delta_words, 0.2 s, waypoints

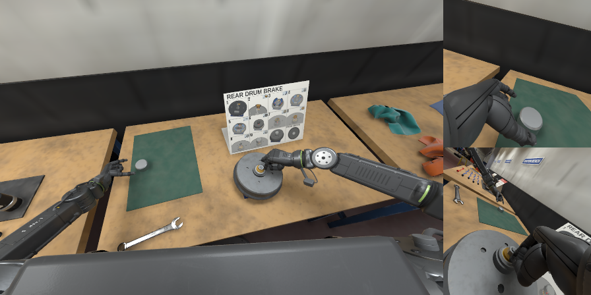R 173 526 276, -33 94 6, -85 -32 43, 0, tips 18 37 68, 15 36 103, 5 37 63, -9 34 56, -19 32 50. L -412 582 311, 61 58 54, 67 0 -74, 51, tips 12 4 104, 13 -83 105, 6 -37 62, -8 -34 56, -18 -33 50. Base. Head -3 54. Camera 650, 0 81 58, 100 0 0

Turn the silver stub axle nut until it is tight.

R left 8 up 1 near 9 tipaway 0t500500500i499500500m500500500r500500500l501500500 L left 1 close 1t500500500i500500500m500500500r500500500l500500500 B500500500
